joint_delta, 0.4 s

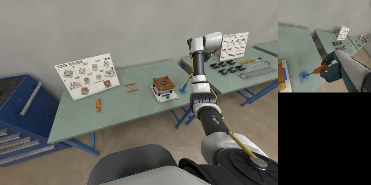R joints 53 32 73 2 -95 28, 565 -544 1128, 0 0 -100, 67 -74 0, 16, tips 15 32 124, 23 63 125, 5 63 125, -10 43 56, -22 42 50. Torso joints 402. Base. Head -12 48. Camera 74 -22 1502, 65 -14 -75, -21 -98 0

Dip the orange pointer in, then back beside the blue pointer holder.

R485495507498506509486t501511496i499494499m500494498r500500500l500500500 B500500500
